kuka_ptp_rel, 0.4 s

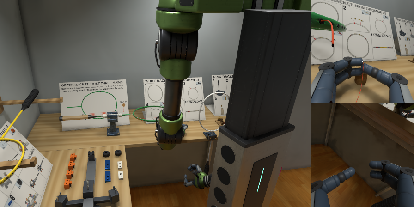R joints -92 -8 35 -110 -43 -141, 280 -45 636, 97 8 -22, 20 -79 58, 29, tips 0 -23 130, 12 22 131, -12 22 131. L joints -29 4 52 118 -55 -43, 506 -120 830, 82 -57 0, -57 -82 0, 0, tips 0 6 128, 12 -7 130, -12 -6 130. Torso joints 684. Base. Camera -555 660 1561, 79 -45 -42, -49 -87 3

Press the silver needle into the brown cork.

R: GRIP(28.9)
